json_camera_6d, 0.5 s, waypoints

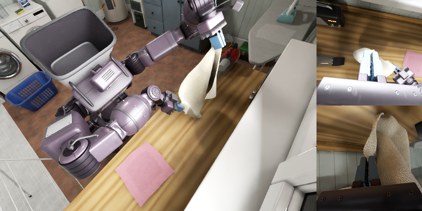R 106 10 750, 80 34 50, -3 -81 59, 3. L 232 -232 591, 51 78 36, -68 62 -38, 3. Camera 820, -11 -56 -82
{"right": {"position": [0.106, 0.010, 0.750], "rotation": [-0.602, 0.487, 0.633, -0.032, -0.806, 0.591], "gripper": 0.003}, "left": {"position": [0.232, -0.232, 0.591], "rotation": [0.519, 0.050, -0.853, -0.683, 0.624, -0.379], "gripper": 0.003}}

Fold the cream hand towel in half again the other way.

{"right": {"position": [0.073, 0.018, 0.720], "rotation": [-0.682, 0.553, 0.478, -0.232, -0.784, 0.576], "gripper": 0.004}, "left": {"position": [0.235, -0.239, 0.619], "rotation": [0.752, -0.084, -0.654, -0.488, 0.595, -0.638], "gripper": 0.003}}
